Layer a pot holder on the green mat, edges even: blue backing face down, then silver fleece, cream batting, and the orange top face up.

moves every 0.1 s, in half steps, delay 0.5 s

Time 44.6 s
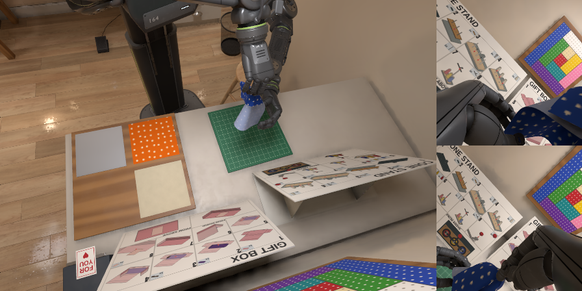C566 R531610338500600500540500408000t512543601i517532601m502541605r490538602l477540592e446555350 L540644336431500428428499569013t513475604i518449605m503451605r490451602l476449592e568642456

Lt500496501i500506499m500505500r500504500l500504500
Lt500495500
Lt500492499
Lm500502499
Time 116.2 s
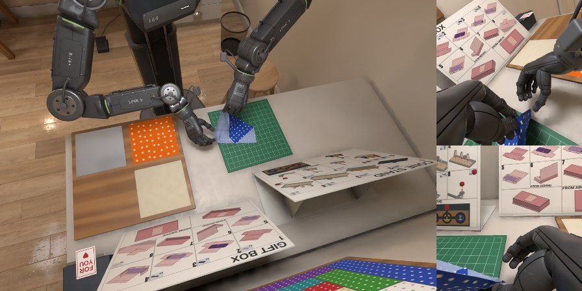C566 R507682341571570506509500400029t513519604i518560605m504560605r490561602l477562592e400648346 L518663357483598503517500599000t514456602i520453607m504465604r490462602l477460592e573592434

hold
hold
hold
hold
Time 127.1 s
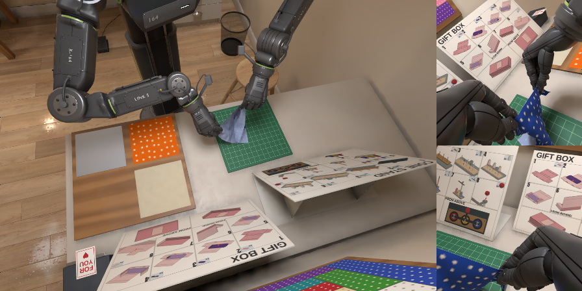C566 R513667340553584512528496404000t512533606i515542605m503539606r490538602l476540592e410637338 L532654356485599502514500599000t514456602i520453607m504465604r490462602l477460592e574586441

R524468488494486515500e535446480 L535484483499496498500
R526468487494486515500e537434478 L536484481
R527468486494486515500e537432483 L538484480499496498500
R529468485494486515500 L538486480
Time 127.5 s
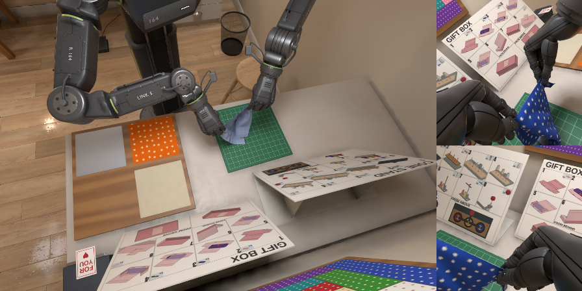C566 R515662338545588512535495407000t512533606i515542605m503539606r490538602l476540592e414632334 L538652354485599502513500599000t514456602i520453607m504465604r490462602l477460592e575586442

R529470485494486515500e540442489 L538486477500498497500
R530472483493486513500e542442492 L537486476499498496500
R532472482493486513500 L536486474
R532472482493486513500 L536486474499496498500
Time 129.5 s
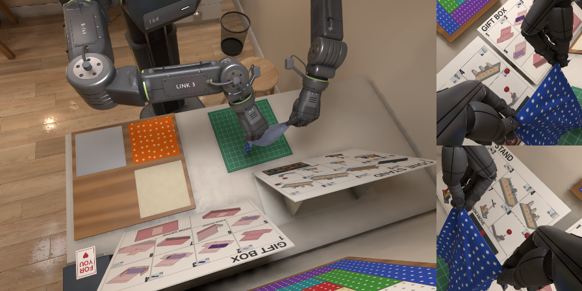C566 R537644326509599507564500423000t512533606i515542605m503539606r490538602l476540592e441602332 L564643336489599501507500600000t514456602i520453607m504465604r490462602l477460592e572590432

hold
hold
hold
hold
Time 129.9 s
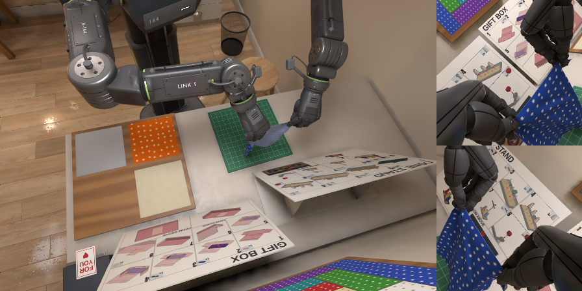C566 R537644326508599507565500424000t512533606i515542605m503539606r490538602l476540592e442601332 L565643335489599501506500600000t514456602i520453607m504465604r490462602l477460592e571590432

hold
hold
hold
hold
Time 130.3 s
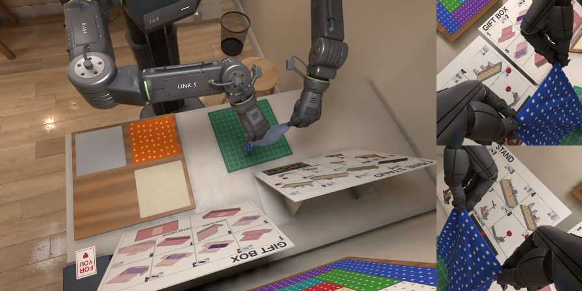C566 R537644326508599507565500424000t512533606i515542605m503539606r490538602l476540592e442602332 L565643335489599501506500600000t514456602i520453607m504465604r490462602l477460592e571590432

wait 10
R497506502 L498506501
R497514502 L498514501
R497524502 L497524502
R496530501e503508500 L498530504
R495534504 L499534506
R494536505 L499536508
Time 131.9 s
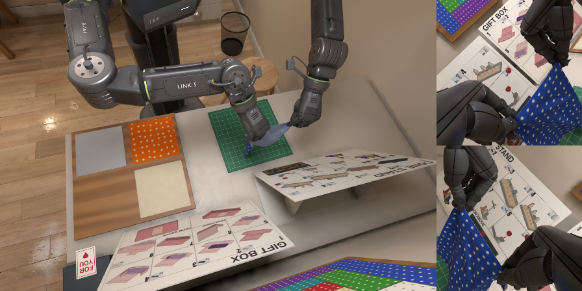C566 R537644326508599507565500424000t512533606i515542605m503539606r490538602l476540592e442602332 L565643335489599501506500600000t514456602i520453607m504465604r490462602l477460592e571590432

R493536511 L497536512e503514500
R490534516 L495536517
R489532524 L492534525
R485532532 L487532536
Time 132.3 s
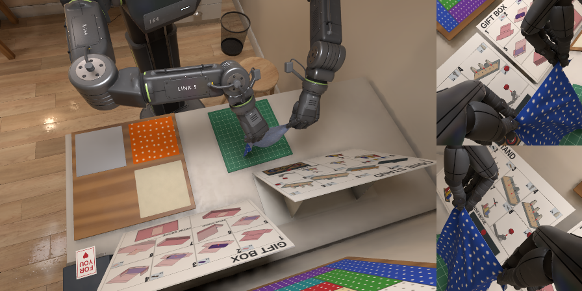C566 R537647326508599507565500424000t512533606i515542605m503539606r490538602l476540592e442603332 L565647335489599501506500600000t514456602i520453607m504465604r490462602l477460592e572592432

R486526540 L484526541
R484524544 L484522544
R485520542 L484516544
R487516538 L486512540
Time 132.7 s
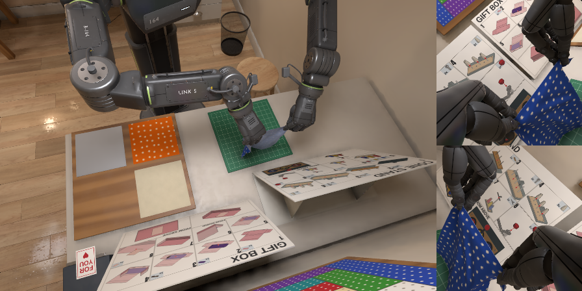C566 R536653327508599507565500424000t512533606i515542605m503539606r490538602l476540592e441605332 L565652337489599501506500600000t514456602i520453607m504465604r490462602l477460592e572594433

R488510527 L488506530
R492504516
hold
hold
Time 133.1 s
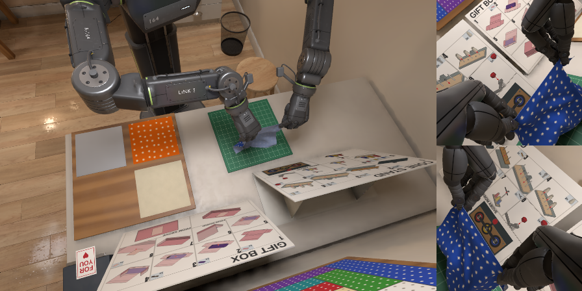C566 R535657332509599507565500424000t512533606i515542605m503539606r490538602l476540592e441607332 L563657341489599501506500600000t514456602i520453607m504465604r490462602l477460592e574594437

hold
hold
hold
hold
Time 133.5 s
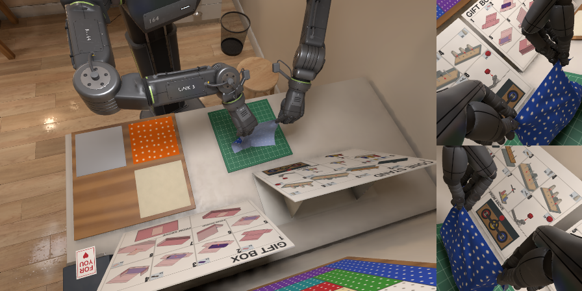C566 R533660337509599507565500424000t512533606i515542605m503539606r490538602l476540592e440609332 L561659347489599501506500600000t514456602i520453607m504465604r490462602l477460592e576594441

R496500501
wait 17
R496502508 L497504510e500496500
R494506515 L495508517
R490512523 L492512525
R488514527 L490516529
R488516530 L489518532
R488518533e507500502 L491520533
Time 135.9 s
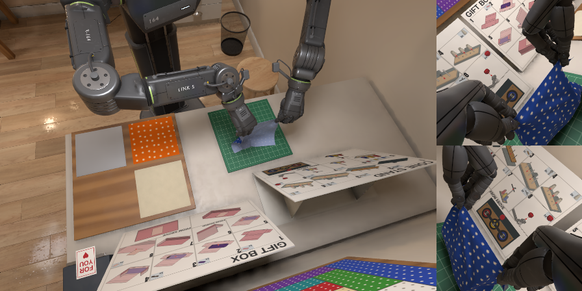C566 R533660337508599507565500424000t512533606i515542605m503539606r490538602l476540592e440609332 L561659347489599501506500600000t514456602i520453607m504465604r490462602l477460592e576594441

R487524536e510492503 L489524534
R487526538 L487526538
R487530538 L487528538
R487532541 L488530540
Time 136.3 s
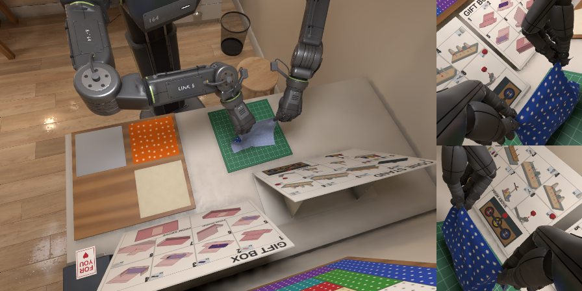C566 R532662340508599507565500424000t512533606i515542605m503539606r490538602l476540592e440610332 L560661350489599501506500600000t514456602i520453607m504465604r490462602l477460592e576593443

R486532540e514504504 L488530540
R486534540e517494505 L487534541e505510522
R484534538 L486536540
R484534538 L483536539
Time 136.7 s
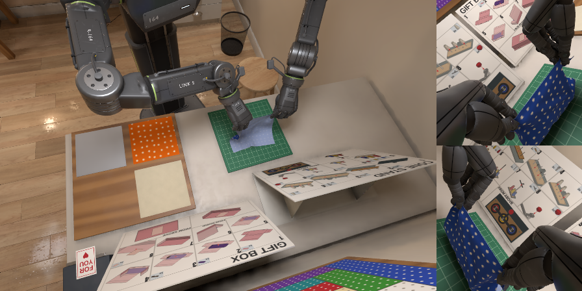C566 R530665345509599507565500424000t512533606i515542605m503539606r490538602l476540592e441609332 L559664355489599501506500600000t514456602i520453607m504465604r490462602l477460592e577593446

R484536538 L483538537
R485538535 L485538535
R485540532 L485540532
R487540528e509522508 L488538530
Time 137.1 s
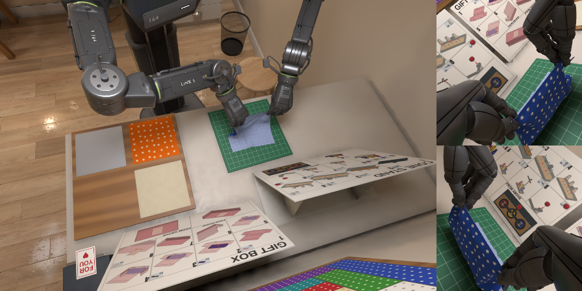C566 R529670351509599507565500424000t512533606i515542605m503539606r490538602l476540592e443611333 L557669361489599501506500600000t514456602i520453607m504465604r490462602l477460592e579595450

R489538524 L488538527
R490536523 L492536525
R492532519 L492536522
R491530517 L494532518
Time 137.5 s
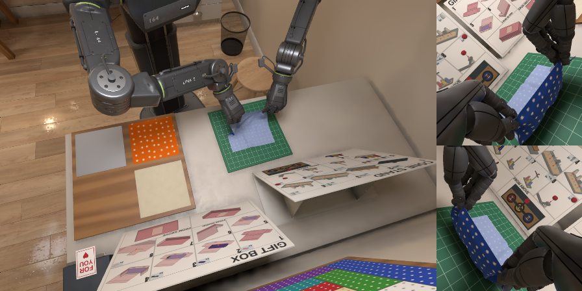C566 R527676357509599507565500424000t512533606i515542605m503539606r490538602l476540592e445613334 L555675367489599501506500600000t514456602i520453607m504465604r490462602l477460592e579597453

R493528513 L494528515
R493526511 L496524511
L498516507
R495510504 L498510504
